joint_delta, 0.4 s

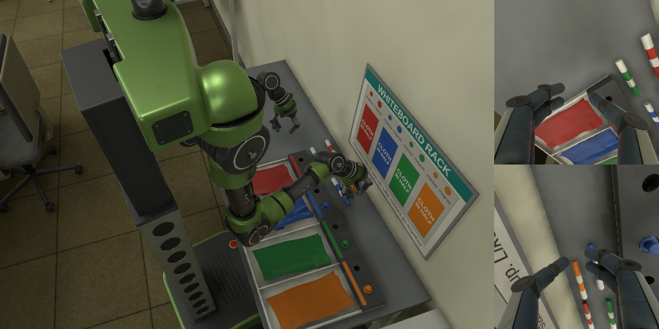R joints -12 -3 97 -34 -50 -137, 549 -186 93, 23 -9 -97, -91 32 -24, 23, tips 0 -20 146, 12 20 146, -12 20 146. L joints 4 -5 109 33 -81 126, 471 187 130, 0 -1 -100, 62 -79 0, 35, tips 0 27 146, 12 -26 147, -12 -25 146. Torso joints 707. Base. Camera -95 -694 1227, 25 57 -78, 88 -46 -6

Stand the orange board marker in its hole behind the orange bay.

R442547410490559511501t500500500i500500500m500500500 L633527477519461449499t500500500i500500500m500500500 B500500500
